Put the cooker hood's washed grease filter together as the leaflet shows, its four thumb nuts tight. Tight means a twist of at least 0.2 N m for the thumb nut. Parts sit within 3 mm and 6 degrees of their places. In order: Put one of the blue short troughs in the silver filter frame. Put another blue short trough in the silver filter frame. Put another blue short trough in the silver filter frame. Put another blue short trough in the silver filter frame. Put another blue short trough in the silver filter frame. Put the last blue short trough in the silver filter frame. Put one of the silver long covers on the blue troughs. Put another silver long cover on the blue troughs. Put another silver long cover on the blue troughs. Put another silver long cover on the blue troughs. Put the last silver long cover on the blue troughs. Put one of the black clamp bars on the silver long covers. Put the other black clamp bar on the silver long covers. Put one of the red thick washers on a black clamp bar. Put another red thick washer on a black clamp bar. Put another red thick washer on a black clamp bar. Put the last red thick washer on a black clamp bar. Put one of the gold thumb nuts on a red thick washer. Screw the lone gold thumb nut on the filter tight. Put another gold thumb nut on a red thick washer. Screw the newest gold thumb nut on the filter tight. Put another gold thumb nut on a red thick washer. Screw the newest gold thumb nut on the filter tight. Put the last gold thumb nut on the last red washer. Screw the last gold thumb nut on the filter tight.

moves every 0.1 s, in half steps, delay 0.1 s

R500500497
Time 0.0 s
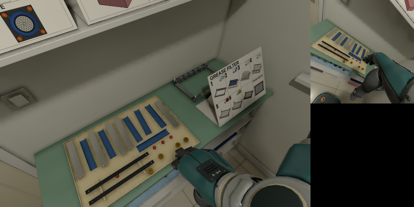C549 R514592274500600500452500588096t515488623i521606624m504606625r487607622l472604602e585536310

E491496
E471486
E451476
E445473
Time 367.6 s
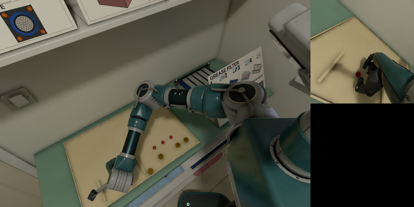C549 R443691311500600500443500582015t517525606i517569608m506543574r490540566l479539559e487614362

R500516498
R502514498
R502510498
R500506498
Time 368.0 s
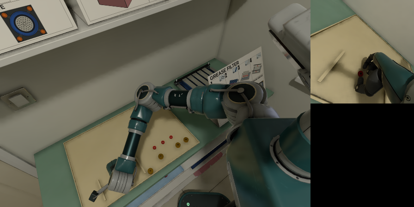C549 R443694311500600500443500582015t517525606i517569608m506543574r490540566l479539559e487615361

hold
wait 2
R502500498
R502504498
hold
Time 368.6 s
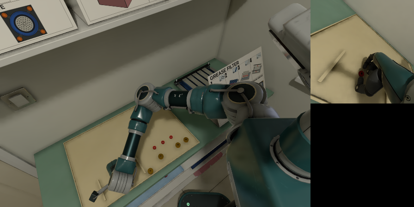C549 R442695311500600500443500582015t517525606i517569608m506543574r490540566l479539559e487616360

R502504498
hold
R502502498
R502502498
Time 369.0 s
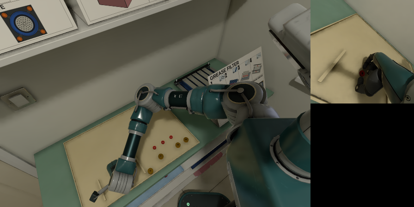C549 R442696311500600500443500582015t517525606i517569608m506543574r490540566l479539559e487616360

hold
hold
hold
R502502498i499500500
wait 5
Rt500505500i500496501
hold
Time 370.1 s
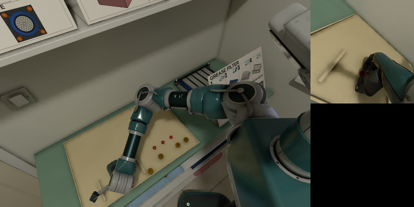C549 R442696311500600500443500582015t517526606i517568607m506543574r490540566l479539559e487616360

Ri500496501
Ri500495500
Rt500501500
Rt500501500i500496500
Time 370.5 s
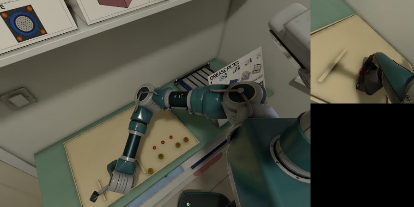C549 R442696311500600500443500582007t517531606i518563607m506543574r490540566l479539559e487616360

Rt500502500i500496501
Rt500503500i500496501
Rt500500499i500499500
Rt501502498i501498498m500500498r500500498l500501498
